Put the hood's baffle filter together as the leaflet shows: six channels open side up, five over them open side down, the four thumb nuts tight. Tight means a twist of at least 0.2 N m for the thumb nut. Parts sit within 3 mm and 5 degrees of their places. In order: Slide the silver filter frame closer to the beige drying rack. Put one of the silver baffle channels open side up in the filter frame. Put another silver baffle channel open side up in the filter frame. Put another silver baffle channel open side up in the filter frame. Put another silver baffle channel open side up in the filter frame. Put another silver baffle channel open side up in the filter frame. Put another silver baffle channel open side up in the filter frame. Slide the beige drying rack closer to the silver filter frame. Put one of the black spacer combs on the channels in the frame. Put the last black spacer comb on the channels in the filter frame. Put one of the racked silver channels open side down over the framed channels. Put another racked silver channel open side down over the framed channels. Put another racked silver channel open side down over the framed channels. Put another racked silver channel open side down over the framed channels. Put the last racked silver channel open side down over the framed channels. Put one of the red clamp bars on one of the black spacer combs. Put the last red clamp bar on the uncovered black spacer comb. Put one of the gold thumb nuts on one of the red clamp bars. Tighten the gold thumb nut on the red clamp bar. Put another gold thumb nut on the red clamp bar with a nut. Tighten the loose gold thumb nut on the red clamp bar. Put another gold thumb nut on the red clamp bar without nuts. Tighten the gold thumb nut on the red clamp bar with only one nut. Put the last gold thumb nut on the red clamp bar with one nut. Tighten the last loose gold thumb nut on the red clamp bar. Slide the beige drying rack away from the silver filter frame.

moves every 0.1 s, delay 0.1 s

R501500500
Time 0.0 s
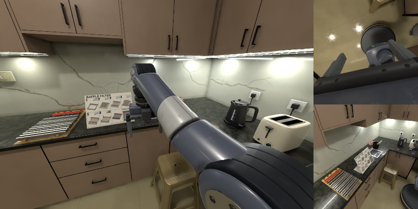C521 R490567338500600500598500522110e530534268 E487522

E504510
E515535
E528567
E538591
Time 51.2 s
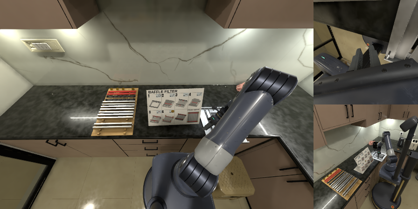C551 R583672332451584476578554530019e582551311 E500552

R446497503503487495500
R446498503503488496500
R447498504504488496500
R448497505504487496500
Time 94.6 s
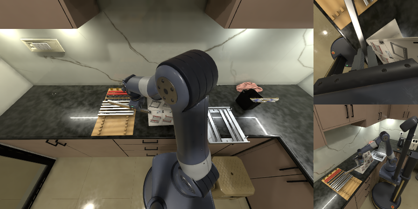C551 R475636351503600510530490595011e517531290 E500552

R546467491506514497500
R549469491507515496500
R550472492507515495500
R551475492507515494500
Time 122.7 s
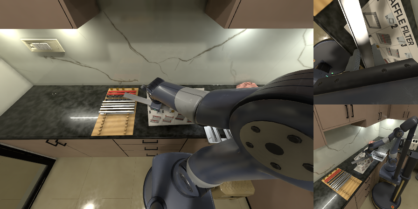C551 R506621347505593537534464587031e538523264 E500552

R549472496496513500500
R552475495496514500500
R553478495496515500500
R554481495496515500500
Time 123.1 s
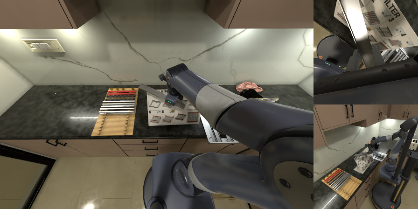C551 R525610345509595531549469582031e543524252 E500552

R555483495495515501500
R556487494495516501500
R557490494496516501500
R557494493496516501500
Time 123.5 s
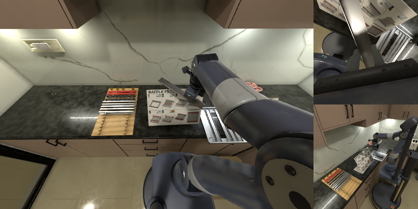C551 R551602342513597520569476569031e539524248 E500552

R557497492495516502500
R557502493496516502500
R558507494496516502500
R556512494496516503500
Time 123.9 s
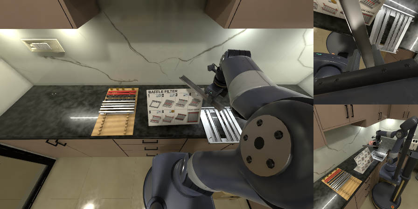C551 R575602339512599512583484553031e537523255 E500552

R554516494496516503500
R552521494497515502500
R550526494497514502500
R546531494497513503500
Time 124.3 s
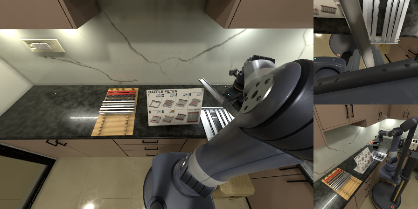C551 R597610336508600505594491533031e544523268 E500552

R542536495498512502500
R538541494498511502500
R535545494499510502500
R529548496499509502500
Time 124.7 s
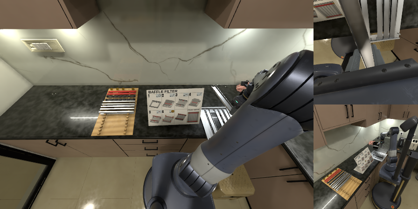C551 R614626334504600500598496517031e557527280 E500552

R524552497499508501500
R519553498499506501500
R516553498499505501500
R513553499499504500500
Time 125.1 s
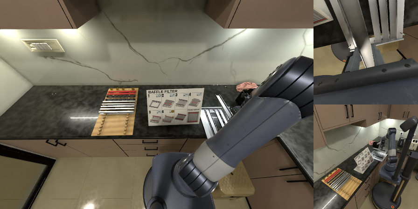C551 R624648333501600499600500507031e572534290 E500552

R510552499500503500500
R506550498
R503546499500501500500
R501535499
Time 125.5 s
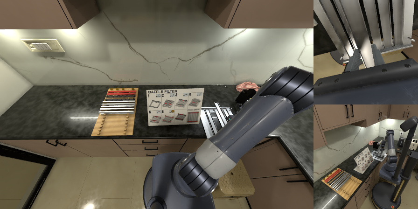C551 R627670333500600498600500503031e585545299 E500552

R500522500
R499509500
hold
R499499499
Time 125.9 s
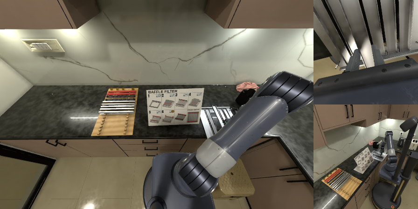C551 R627679333500600498600500503031e590551303 E500552

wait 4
R499499499
hold
R499499500501500500500
hold
hold
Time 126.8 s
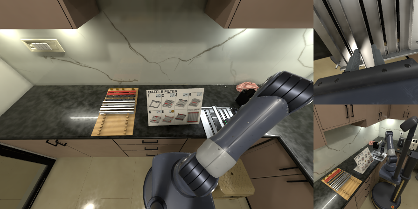C551 R627679333500600499600500503031e590551303 E500552

R499507499
R499515499
R499521499
R499522499
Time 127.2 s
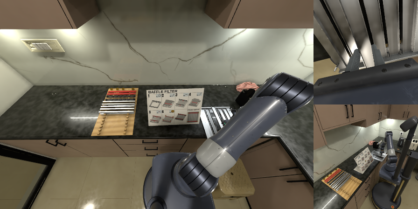C551 R627683333500600499600500503031e591553304 E500552

R500519499
R500512500
R499506500
hold
